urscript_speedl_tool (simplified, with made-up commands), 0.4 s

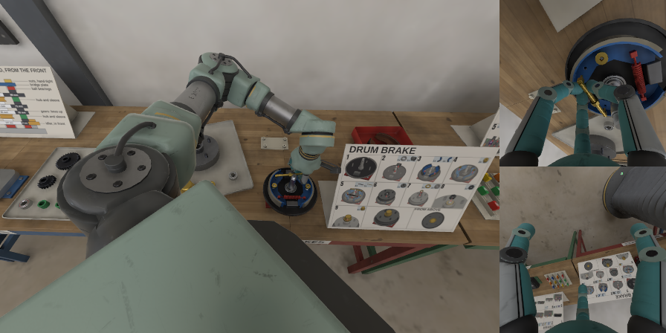R 522 224 -148, 0 100 0, -67 0 74, 142, tips 0 -82 147, 71 41 147, -71 41 147. L 173 578 392, 5 98 19, 1 19 -98, 2, tips 0 14 146, 6 -4 144, -5 -4 145. Base. Head 48 54. Camera 683, 0 81 59, 100 0 0

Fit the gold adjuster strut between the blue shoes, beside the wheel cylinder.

right: speedl(in_tool([0.000, 0.000, 0.000, 0.00, 0.00, 0.00]), a=5)
right: rq_move(0)
right: set_thumb([0.000, 0.000, 0.000])
right: set_index([0.000, 0.000, 0.000])
right: set_middle([0.000, 0.000, 0.000])
left: speedl(in_tool([-0.004, 0.005, 0.014, 0.02, 0.00, 0.02]), a=5)
left: rq_move(249)
left: set_thumb([0.000, 0.000, 0.000])
left: set_index([0.000, 0.000, 0.000])
left: set_middle([0.000, 0.000, 0.000])
set_base([0.000, 0.000, 0.000])
set_head([0.00, 0.00])
